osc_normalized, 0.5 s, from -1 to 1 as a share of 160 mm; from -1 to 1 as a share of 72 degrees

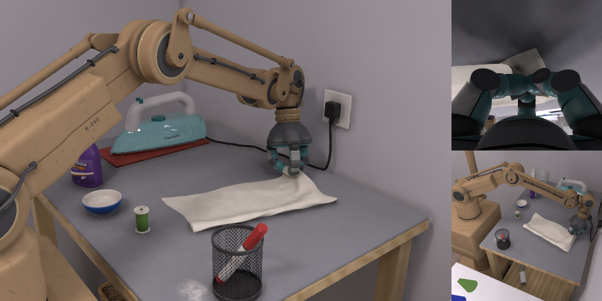R 727 110 887, -14 -30 -94, 50 -85 20, 0, tips 0 -9 108, 8 5 109, -10 6 110. Camera -31 -618 1355, 57 74 -37, 79 -61 0

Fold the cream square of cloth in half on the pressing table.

[0.060, 0.060, -0.078, 0.000, 0.001, -0.021, 1.00, 0.000, 0.000, 0.000, 0.000, 0.000, 0.000, 0.000, 0.000, 0.000]
